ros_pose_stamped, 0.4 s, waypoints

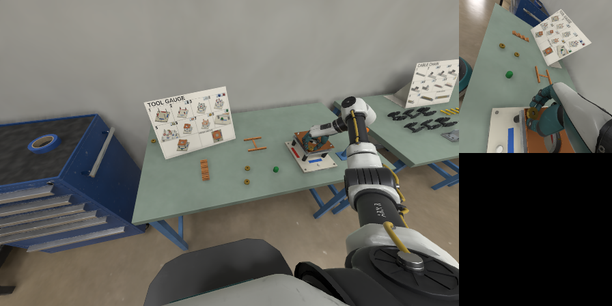R 490 -514 965, 0 -1 -100, 53 85 0, 22, tips 15 28 125, 24 65 126, 7 64 126, -10 40 65, -21 39 59. Base. Head -12 48. Camera 73 -22 1502, 65 -14 -75, -21 -98 0
pose: {position: {x: 0.4904, y: -0.5142, z: 0.9645}, orientation: {x: 0.278, y: 0.961, z: -0.002, w: 0.002}}
gripper: {position: 0.0216}
thumb: {thumb_x: 0.0147, thumb_y: 0.0278, thumb_z: 0.1251}
index: {index_x: 0.0238, index_y: 0.0647, index_z: 0.1255}
middle: {middle_x: 0.0066, middle_y: 0.0642, middle_z: 0.1257}
ring: {ring_x: -0.0099, ring_y: 0.0405, ring_z: 0.0653}
little: {little_x: -0.0214, little_y: 0.0392, little_z: 0.0592}
base: {forward: 0.0000, left: 0.0000, turn_left: 0.000}
head: {pan: -0.210, tilt: 0.838}

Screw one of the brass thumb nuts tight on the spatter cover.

pose: {position: {x: 0.4898, y: -0.5149, z: 0.9629}, orientation: {x: 0.482, y: 0.876, z: -0.002, w: 0.003}}
gripper: {position: 0.0047}
thumb: {thumb_x: 0.0167, thumb_y: 0.0508, thumb_z: 0.1171}
index: {index_x: 0.0228, index_y: 0.0557, index_z: 0.1225}
middle: {middle_x: 0.0056, middle_y: 0.0542, middle_z: 0.1217}
ring: {ring_x: -0.0099, ring_y: 0.0404, ring_z: 0.0600}
little: {little_x: -0.0204, little_y: 0.0402, little_z: 0.0549}
